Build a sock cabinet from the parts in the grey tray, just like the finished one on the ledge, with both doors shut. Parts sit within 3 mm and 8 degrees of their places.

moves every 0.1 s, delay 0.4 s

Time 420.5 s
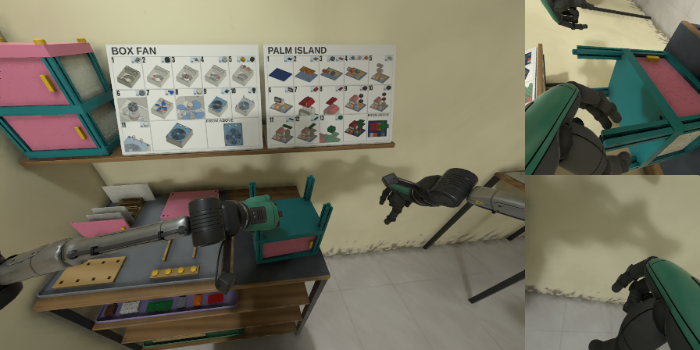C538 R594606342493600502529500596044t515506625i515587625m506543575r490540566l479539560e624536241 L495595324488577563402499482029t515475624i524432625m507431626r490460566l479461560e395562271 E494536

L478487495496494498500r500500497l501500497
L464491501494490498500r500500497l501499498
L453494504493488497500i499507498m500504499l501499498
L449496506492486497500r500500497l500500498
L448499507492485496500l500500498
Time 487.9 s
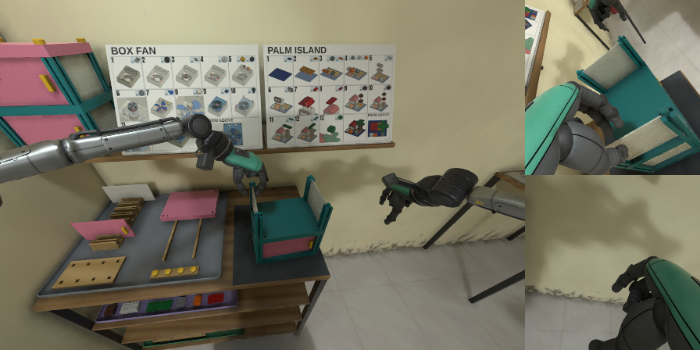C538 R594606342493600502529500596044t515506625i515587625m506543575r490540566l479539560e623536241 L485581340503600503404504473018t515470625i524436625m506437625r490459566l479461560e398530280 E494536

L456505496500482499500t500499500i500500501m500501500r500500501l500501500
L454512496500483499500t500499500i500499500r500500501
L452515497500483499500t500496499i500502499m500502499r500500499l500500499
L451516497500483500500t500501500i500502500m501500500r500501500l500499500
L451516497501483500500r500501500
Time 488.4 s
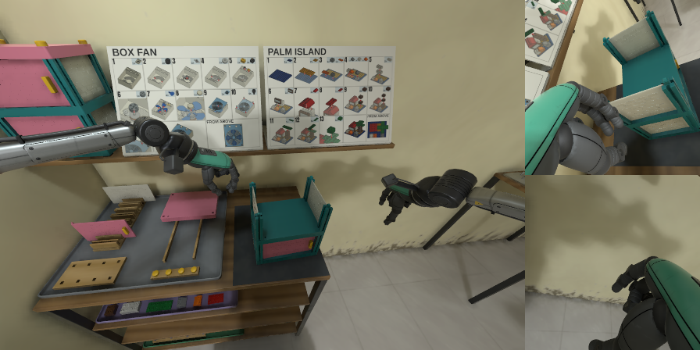C538 R594607342493600502529500596044t515506625i515587625m506543575r490540566l479539560e623536242 L463582338505600503417506444014t515466624i524436625m506438625r490460566l479461560e383528266 E494536

L452516498501483500500m500499501r500500501e485504469
L452517498501483500500e488504471
L452517499501483499500e490506472
L451516500501483499500e492506475
L450517502500483500500
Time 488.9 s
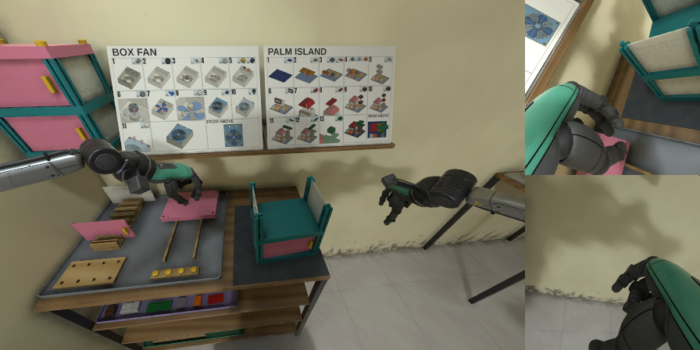C538 R594606342493600502529500596044t515506625i515587625m506543575r490540566l479539560e624536242 L441589337505600506436508424014t515467624i524438625m507438625r490460566l478461560e373531249 E494536

L450517504501483500500
L451517504501483500500
L451517504501483500500
L452517504501483500500
L452516505501483501500
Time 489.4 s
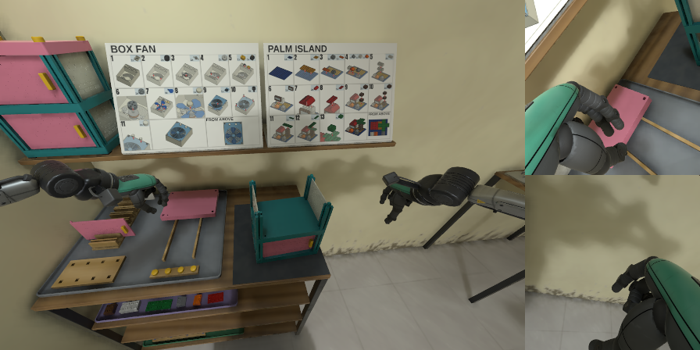C538 R594605342493600502529500596044t515506625i515587625m506543575r490540566l479539560e624536241 L416597337504600509462510408014t515468624i524438625m506438625r490460566l478460560e369533236 E494536

L451516505501484501500
L451515507502487500500
L451515508502489500500
L452514510501491501500e502499510
L453514510501493501500
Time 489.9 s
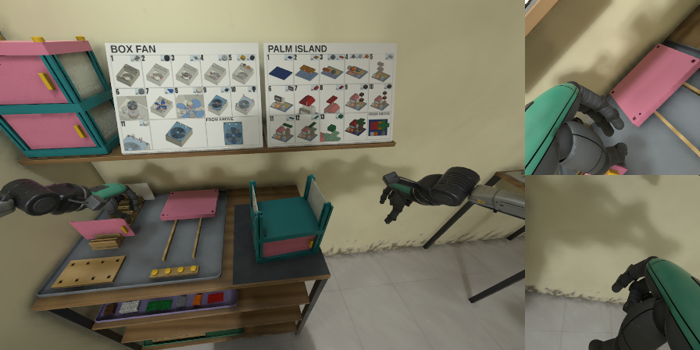C538 R594605342493600502529500596044t515506625i515587625m506543575r490540566l479539560e624536241 L388606340501599511493511401014t515468624i524438625m506438625r490460566l478460560e368535232 E494536

L456513510501494501500
L461515507501495501500
L469512506501497500500
L476511504
L483509503
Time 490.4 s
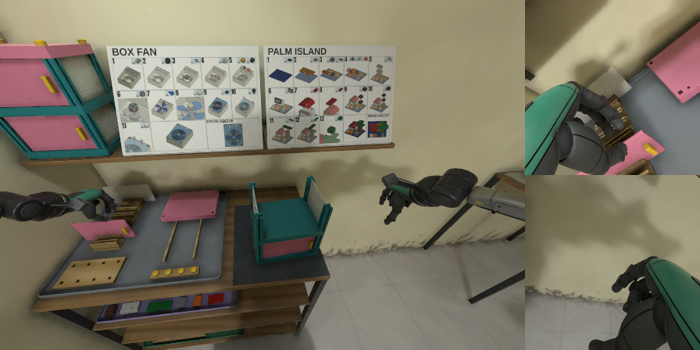C538 R594606342493600502529500596044t515506625i515587625m506543575r490540566l479539560e624536242 L364615345499599513507513401014t515468624i524438625m506438625r490460566l478460560e369537237 E494536

L489507502
L493504501
hold
hold
hold
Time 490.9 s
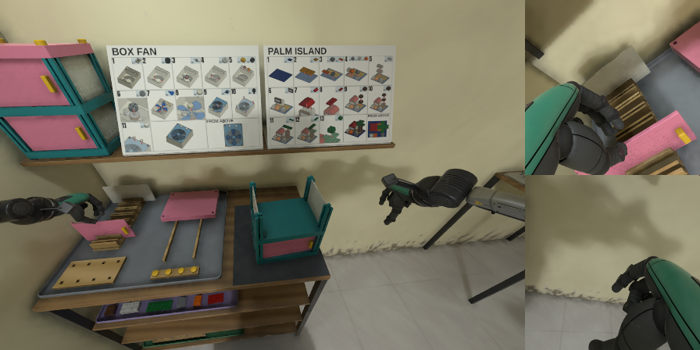C538 R594606342493600502529500596044t515506625i515587625m506543575r490540566l479539560e624536241 L355620347500599514509514401014t515468624i524438625m506438625r490460566l478460560e371541241 E494536

L500501500
L500503500500499501500
L501505499
L501506499
L500506499
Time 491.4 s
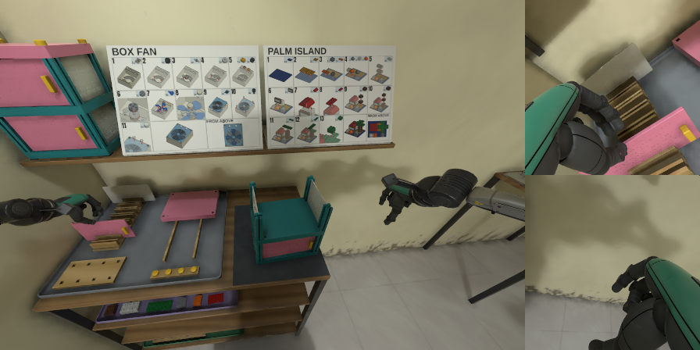C538 R594606342493600502529500596044t515506625i515587625m506543575r490540566l479539560e624536242 L354620347499599514509514401014t515468624i524438625m506438625r490460566l478460560e371541242 E494536

L500505500
L500505500
L500506500
L499505499
L499505499
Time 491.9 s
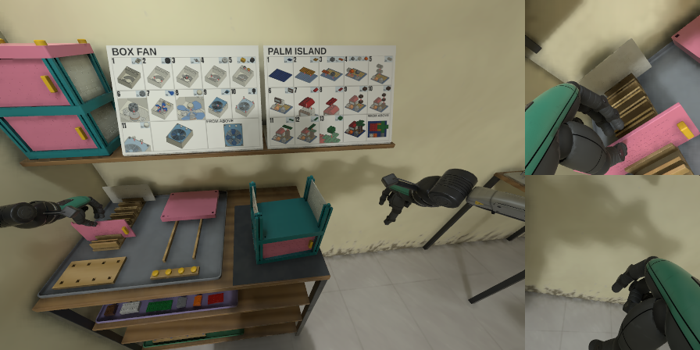C538 R594606342493600502529500596044t515506625i515587625m506543575r490540566l479539560e624536242 L354623347498599514509514401014t515468624i524438625m506438625r490460566l478460560e371542243 E494536

L500505500
L501506500
L500505500
L500503500
hold
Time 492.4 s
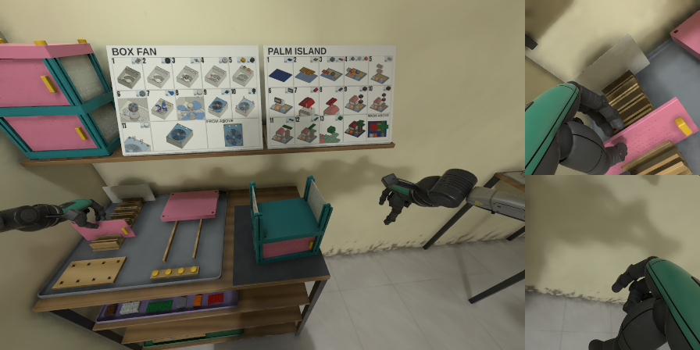C538 R594606342493600502529500596044t515506625i515587625m506543575r490540566l479539560e624536242 L354626347498599514510514401014t515468624i524438625m506438625r490460566l478460560e372543243 E494536

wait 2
Lt500496500i500505500m500505500
hold
Lt500496500i500506500m500505500
Lt500496500i500506500m500505500
Lt500496500i500506500m500505500
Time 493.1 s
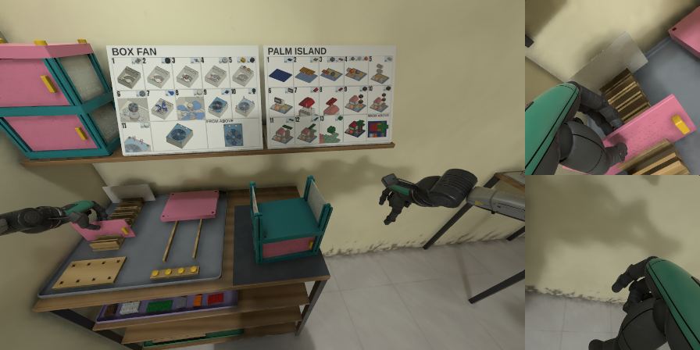C538 R594606342493600502529500596044t515506625i515587625m506543575r490540566l479539560e624536242 L354628347498599514509514401014t515468624i524438625m506438625r490460566l478460560e372544244 E494536

Lt500498500m500505499
Lt500496498i499503498m500502498r500500499
Lt501490496i498504497m500503497r500500497l500500498
Lt501486495i498505497m499504497l501500497
Lt501488496r500500497
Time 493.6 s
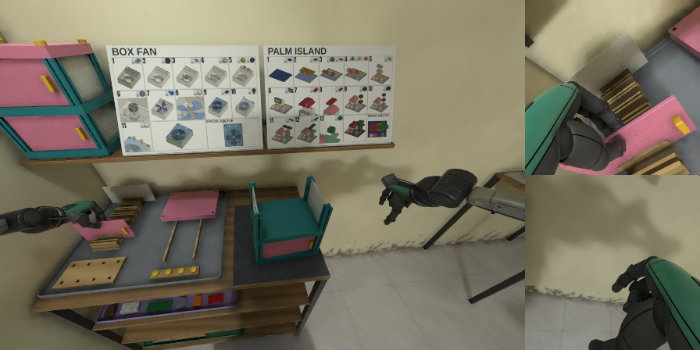C538 R594606342493600502529500596044t515506625i515587625m506543575r490540566l479539560e623536242 L354627347498599514510514401002t515463625i524446626m506446626r490460566l478460560e372544244 E494536

Li499506498m499505498r500500497l501499498
Lr500500497l500500498
Lr500500497l500500498
hold
Lr500499497l500499498
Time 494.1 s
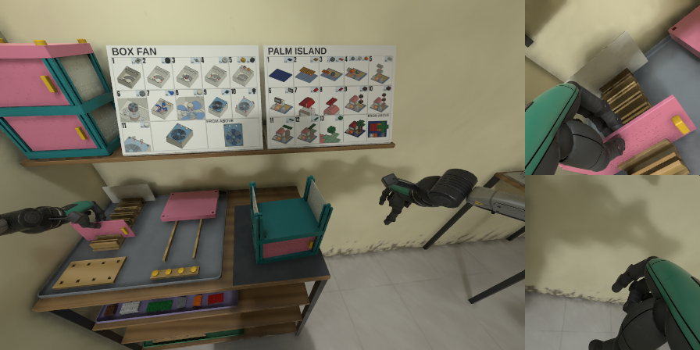C538 R594606342493600502529500596044t515506625i515587625m506543575r490540566l479539560e624536241 L354628347498599514509514401001t515462624i523446625m506446625r490460563l479460557e372544244 E494536

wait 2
L500498500r499499498l500499498
L500497500
L500495500
L500494500r500498499l500500499
L500493500
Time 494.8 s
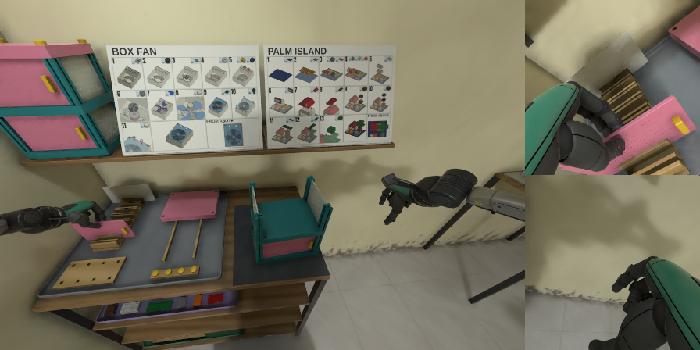C538 R594606342493600502529500596044t515506625i515587625m506543575r490540566l479539560e624536241 L354628347498599514510514401001t515462624i524446625m506446625r490459558l479459553e372544244 E494536

L500491500
L500489500
L500488500
L500486500
L500485500e498491497
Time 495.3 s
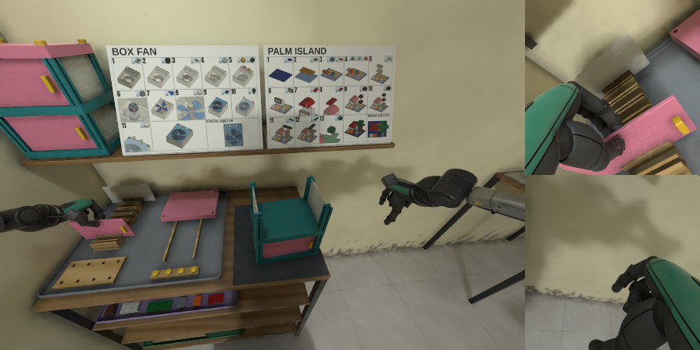C538 R594606342493600502529500596044t515506625i515587625m506543575r490540566l479539560e624536241 L354625347498599514510514401001t515462624i524446625m506446625r490457556l478458551e371542243 E494536

L500486500
L500486500
L501489499
L501492500
L500496500
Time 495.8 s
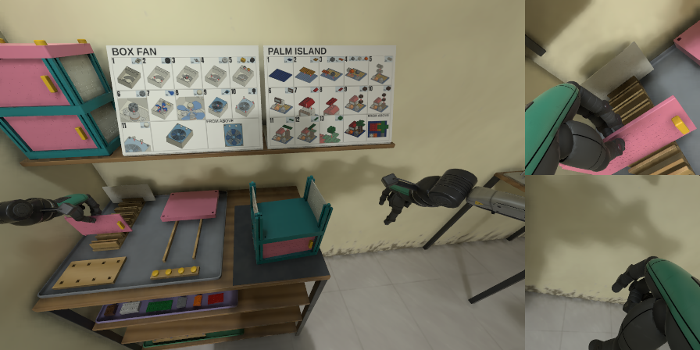C538 R594606342493600502529500596044t515506625i515587625m506543575r490540566l479539560e624536241 L354618347498599514509514401001t515462624i524446625m506446625r490457556l478458551e371539241 E494536

hold
hold
hold
L504499499
L508497498
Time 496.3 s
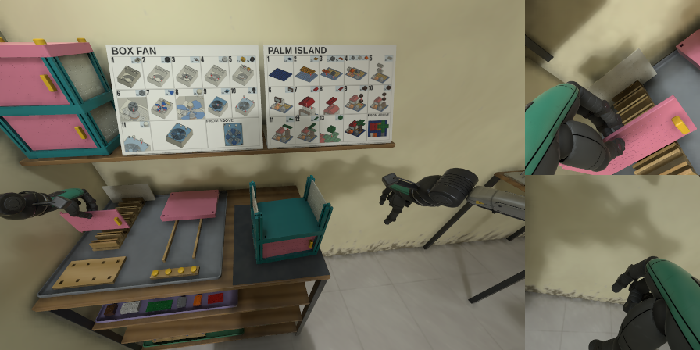C538 R594606342493600502529500596044t515506625i515587625m506543575r490540566l479539560e624536241 L354614347498599514509514401001t515462624i524446625m506446625r490457556l478458551e370538240 E494536

L516494496
L522491494
L531489491499499500500
L538487489
L544485489500499500500
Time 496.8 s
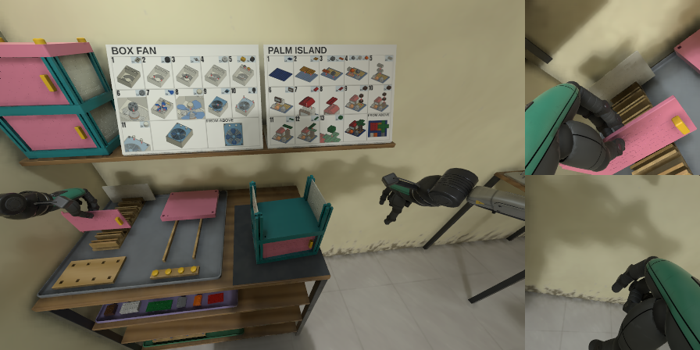C538 R594606342493600502529500596044t515506625i515587625m506543575r490540566l479539560e624536241 L358613346498599514510514401001t515462624i524446625m506446625r490457556l478458551e370537238 E494536

L547485488500498500500
L549485488499498500500
L550486488
L551486488499499499500
L550486487499498499500
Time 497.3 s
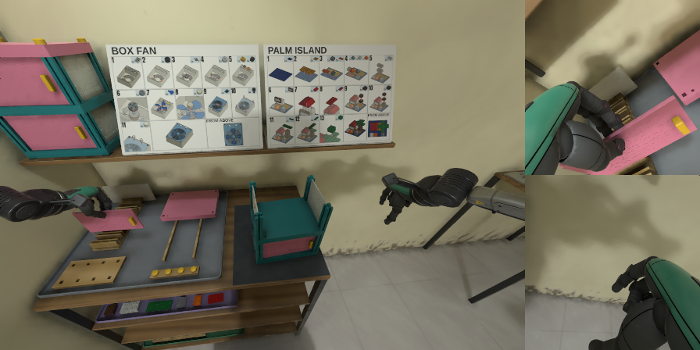C538 R594606342493600502529500596044t515506625i515587625m506543575r490540566l479539560e624536241 L377606341497599514512514402001t515462624i524446625m506446625r490457556l478458551e368536230 E494536

L550486487499498500500
L550485487499498500500
L551485488e502494517
L551485488499499499500e504492522
L550485487499499500500
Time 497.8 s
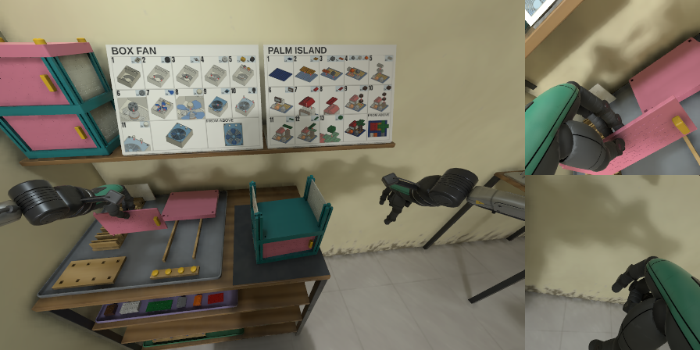C538 R594606342493600502529500596044t515506625i515587625m506543575r490540566l479539560e624536241 L402599334497599513515513402001t515462624i524446625m506446625r490457556l478458551e368535230 E494536

L549487485
L549486484499499500500
L549487484
L549488483
L550489483e518490539
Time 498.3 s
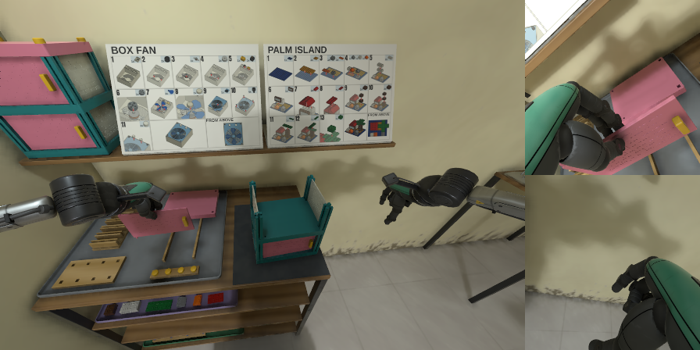C538 R594606342493600502529500596044t515506625i515587625m506543575r490540566l479539560e624536241 L428591327497599512517512402001t515462624i524446625m506446625r490457556l478458551e370532240 E494536

L550489484e523489542
L551489485e530489545
L552492488e535493546
L553493493e541493545
Re500501500 L553497498e547496543
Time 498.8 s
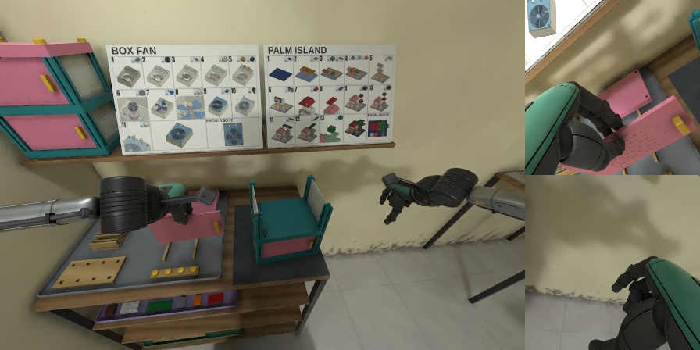C538 R594606342493600502529500596044t515506625i515587625m506543575r490540566l479539560e624536241 L454586318497599511518512402001t515462624i524446625m506446625r490457556l478458551e379529260 E494536

L554498502e551498539
Re500504499 L554501503e553502533
L554498504e553502527
L551498506e551499520
Re500500501 L547505505e547505516
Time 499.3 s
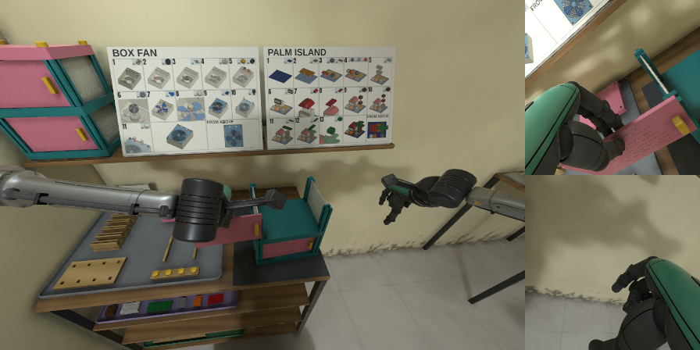C538 R594605341493600502529500596044t515506625i515587625m506543575r490540566l479539560e624535241 L484582315497599511518511402000t515462624i524446625m506446625r490457556l478458551e402524282 E494536

L544506507e543504511
Re500505499 L540510508
L534506510
L527511509e526508503
L519506509e519502501
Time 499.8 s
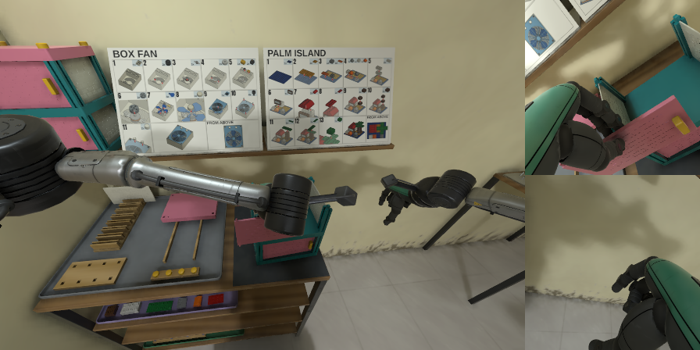C538 R594607342493600502529500596044t515506625i515587625m506543575r490540566l479539560e623536242 L506585318497599510518511402000t515462624i524446625m506446625r490457556l478458551e428528293 E494536

L512506506e512501500
L506505504
L503502503
hold
L500500501i498507497
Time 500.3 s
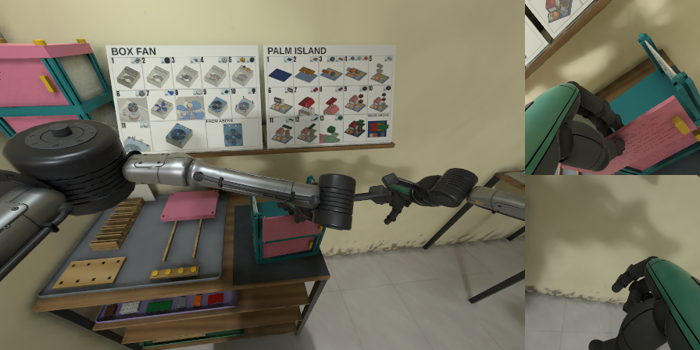C538 R594607342493600502529500596044t515506625i515587625m506543575r490540566l479539560e623536242 L520589322497599511518511402000t515462624i524446625m506446625r490457556l478458551e441531294 E494536

hold
hold
hold
L499500502
L498501504
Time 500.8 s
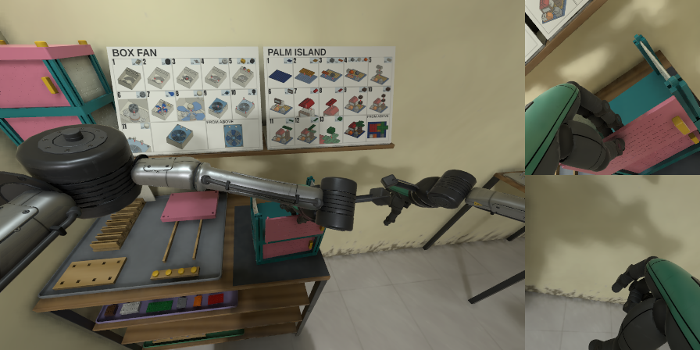C538 R594607342493600502529500596044t515506625i515587625m506543575r490540566l479539560e623536242 L521590323497599511518511402000t515462624i523447625m506446625r490457556l478458551e442532294 E494536

L497501505
L497501505500500499500
L498500505
L499500506
L499500506
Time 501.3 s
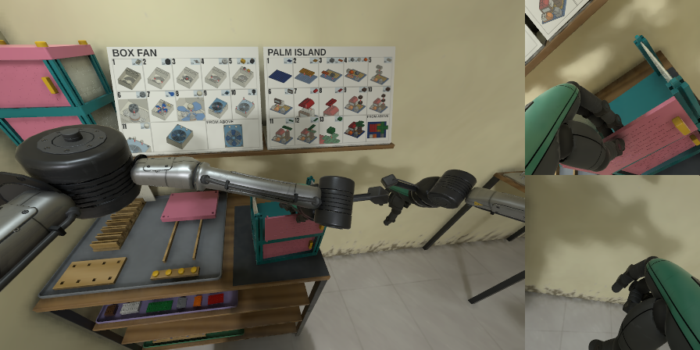C538 R594607342493600502529500596044t515506625i515587625m506543575r490540566l479539560e623536242 L520590325497599511518511402000t515462624i523447625m506446625r490457556l478458551e441532294 E494536

L499500505
L499500505
L499500505
L499500503
hold
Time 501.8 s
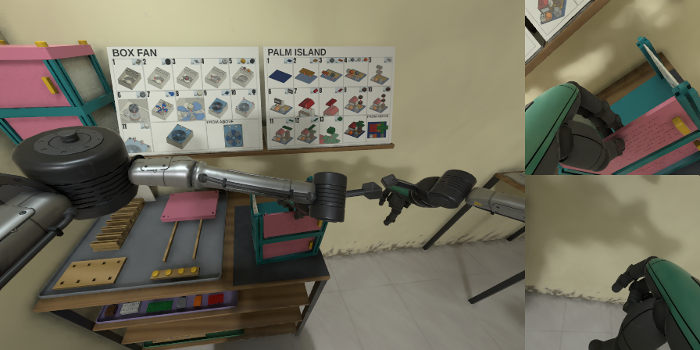C538 R594607342493600502529500596044t515506625i515587625m506543575r490540566l479539560e623536242 L519591327498599511518511402000t515462624i523447625m506446625r490457556l478458551e440532294 E494536

hold
hold
L500500500500500501500
L501500500499499501500
Li499506498
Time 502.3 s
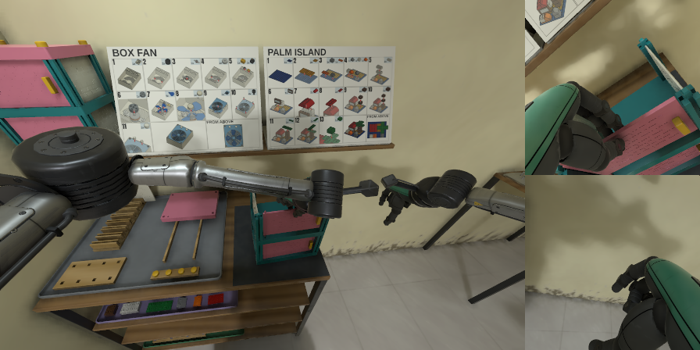C538 R594607342493600502529500596044t515506625i515587625m506543575r490540566l479539560e623536242 L519591329498599511518511402000t515462624i523447625m506446625r490457556l478458551e440532294 E494536

hold
L500501500
L500503500
L499504500
L499504500
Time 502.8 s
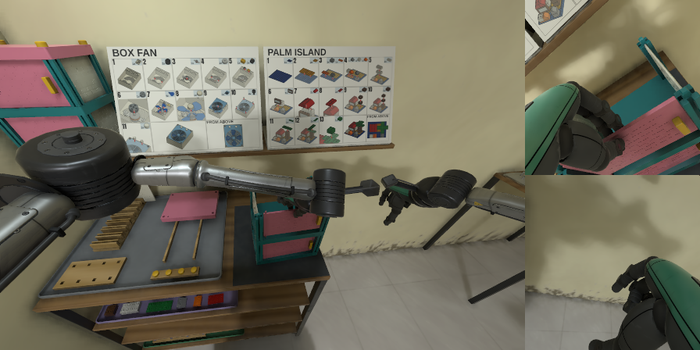C538 R594607342493600502529500596044t515506625i515587625m506543575r490540566l479539560e623536242 L519591329497599510519510402000t515462624i524447625m506446625r490457556l478458551e441532294 E494536

L500504500
L500504500
L500504500
L500503500
L500502499
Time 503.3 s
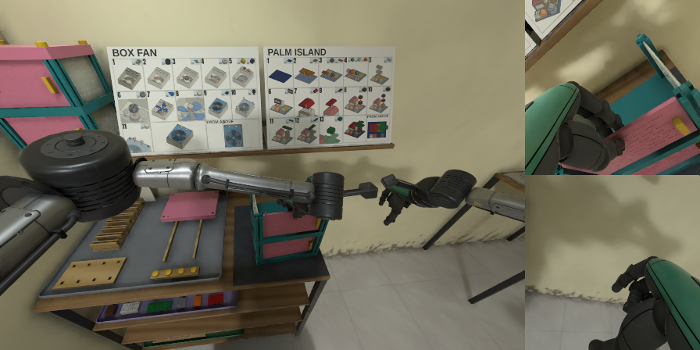C538 R594607342493600502529500596044t515506625i515587625m506543575r490540566l479539560e623536242 L519594329497599510519510402000t515462624i524447625m506446625r490457556l478458551e441534294 E494536

L500499500
L500499500
hold
hold
hold
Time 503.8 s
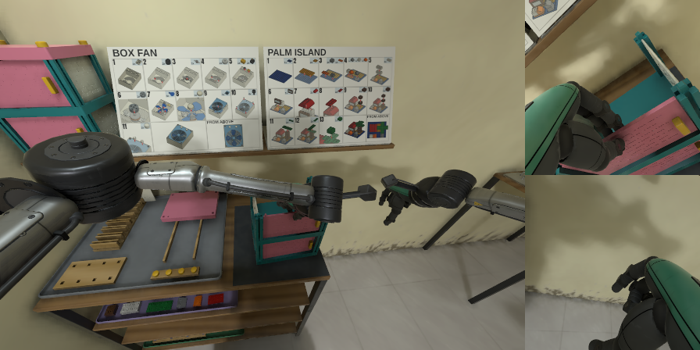C538 R594607342493600502529500596044t515506625i515587625m506543575r490540566l479539560e623536242 L519594329497599510519510402000t515462624i524447625m506446625r490457556l478458551e441534294 E494536

hold
Lt501494498i499503499m500503499
Lt500499500i500501500m500501500
Lt500501500i500499500m500499500
Lt500501500i500498500m500498500
Lt500502500i500498500m500497500
Lt500502500i500497500m500497500
Lt500508500i500491500m500492500r500501502l500501501
Li500491500m500492500r500502506l501502505
Lt501505500r500501504l500501504
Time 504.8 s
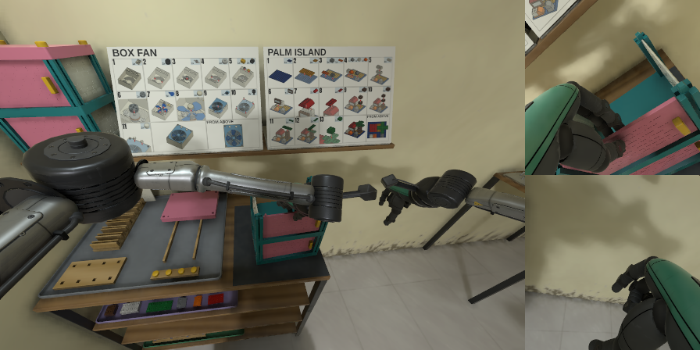C538 R594607342493600502529500596044t515506625i515587625m506543575r490540566l479539560e623536242 L519594329497599510519510402004t514464624i524444626m506444625r490457556l478458551e441534294 E494536

Lr500503504l500501503
Lr500502504l500500502
hold
Lm501500500l501500502
Lr500500502
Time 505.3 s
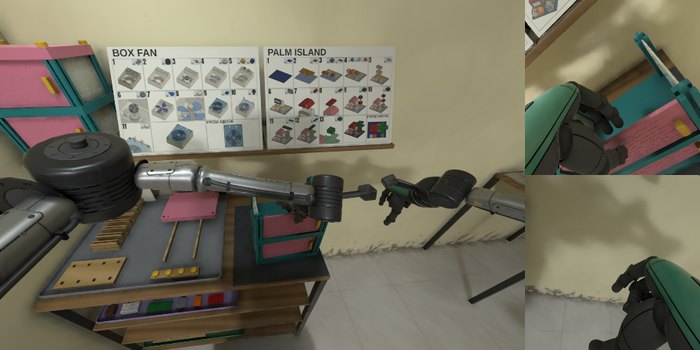C538 R594607342493600502529500596044t515506625i515587625m506543575r490540566l479539560e623536242 L519594329497599510519510402021t515471624i524435625m506435625r490459561l478460555e441534294 E494536

Ll500500502
Lr500499501l500500502
Lr500499501
Re500507498 Le500504501
L500497500
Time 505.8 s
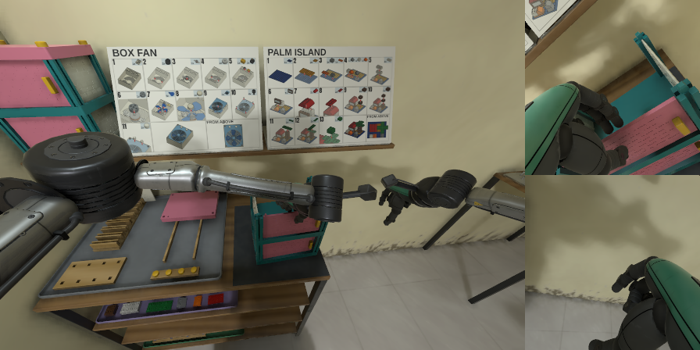C538 R594607342493600502529500596044t515506625i515587625m506543575r490540566l479539560e623536242 L519594329497599510519510402021t515471624i524435626m507435625r490461565l479460558e441534294 E494536

L499494500
L500484501
L499481499
L495477499501500501500
L488476500502501501500
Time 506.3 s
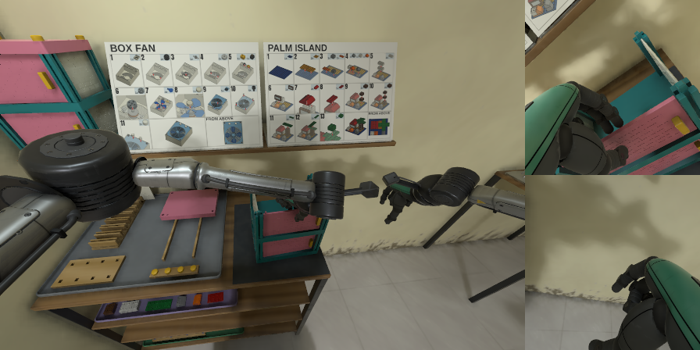C538 R594605341493600502529500596044t515506625i515587625m506543575r490540566l479539560e624536241 L519590329497599510519510402021t515471624i524435626m507435625r490460566l478460559e440533294 E494536

L476476502503502500500
L464477503504503500500t500499500i500503500m500503500e462484494
L455480504505503500500i500502500m500501500
L450485504505502501500t500494499i499503499m499503499r500500498l501500499
L448494503504501501500t500497500i500502500m500502500r500501500l500501500
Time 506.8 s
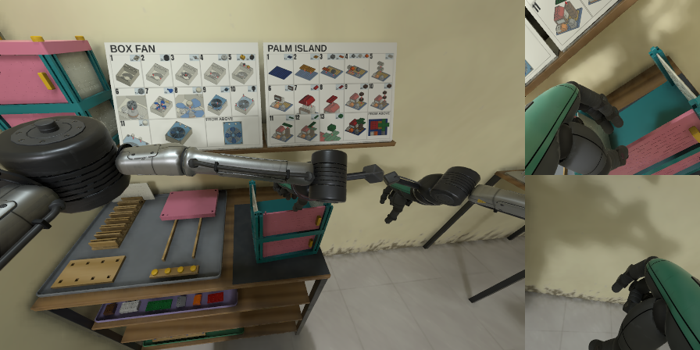C538 R594605341493600502529500596044t515506625i515587625m506543575r490540566l479539560e623536241 L514580329497599513517513402021t515471624i524435626m507435625r490460566l478460559e434528293 E494536

L447499503503500501500m500502499r500500499e451498480
L447502503503500501500t500502500m500501500r500500501l500500501e451500475
L447502503503500501500t500499500i500501500m500501500e453502472
L447502503504500501500t500494499i499503499m500503500r500500499l501500499e455503468
L447506503503500501500t500501500i500501500m500499500r500499500l501500500e458507465
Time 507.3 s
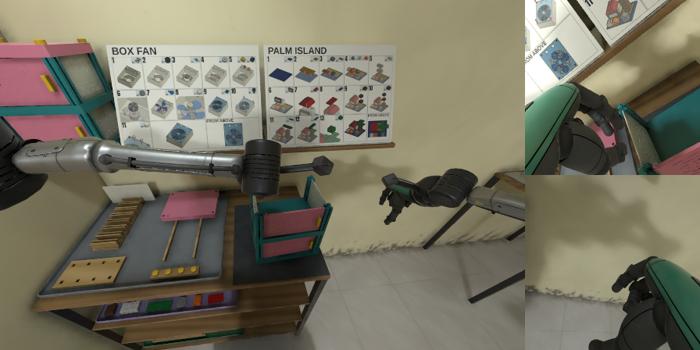C538 R594605342493600502529500596044t515506625i515587625m506543575r490540566l479539560e624535241 L486574332496598521514522403014t515468624i524439626m506438625r490460565l478461559e409524286 E494536

L447509503503500501500t500501501i500499500m500499500r500500501e462509462
L448512504504499500500r500500501l500500501e465510460
L449516503504499500500e469511459
L450518502503499501500e472513458
L449518502503500501500e476513456
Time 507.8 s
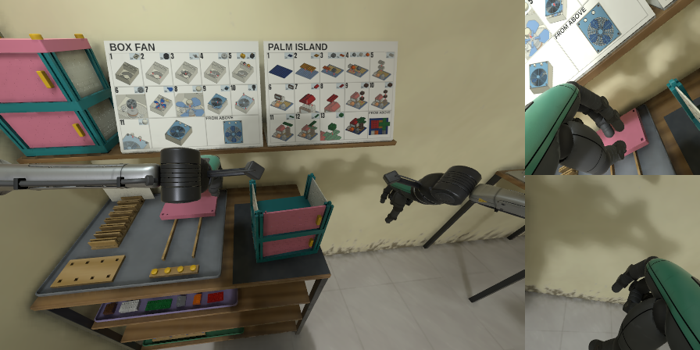C538 R594604341493600502529500596044t515506625i515587625m506543575r490540566l479539560e624536241 L462576333495596527513527405013t515467624i524440625m506439625r490460566l479461559e386526269 E494536

L449516503504500501500e480510456
L449520502504499501500e484511458
L449517503504499500500e488509460
L449517503504499500500
L449518503504500501500
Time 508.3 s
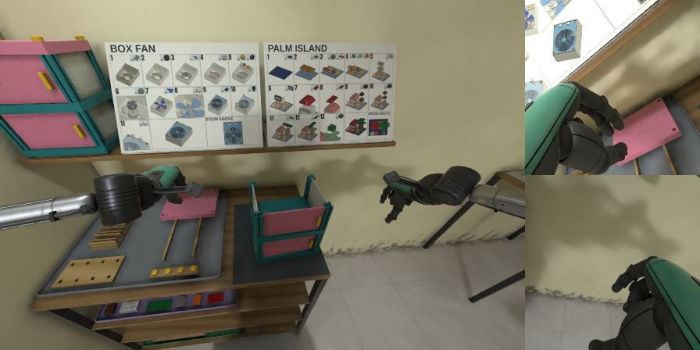C538 R594605341493600502529500596044t515506625i515587625m506543575r490540566l479539560e624536241 L436585335494594533514533407013t515467625i524439625m506439625r490460566l479461560e372532247 E494536

L449517503504500501500
L448517503504499501500
L448517503504499500500
L449517503504499500500
L450517503504500501500
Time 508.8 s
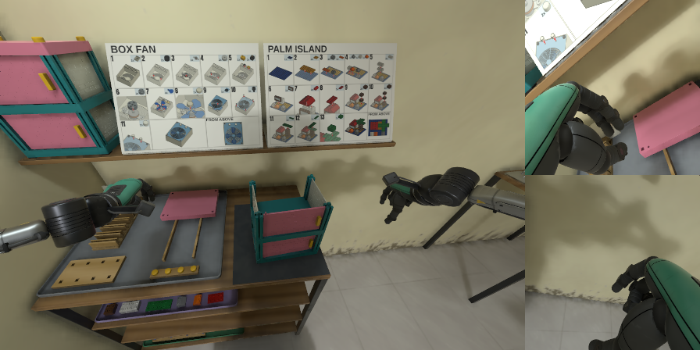C538 R594605341493600502529500596044t515506625i515587625m506543575r490540566l479539560e624536241 L409594337493592539514540409013t515467625i524439625m506439625r490460566l479461560e368536229 E494536

L453516502503500501500
L464512502502499500500
L476508501502499500500
L488504501
hold
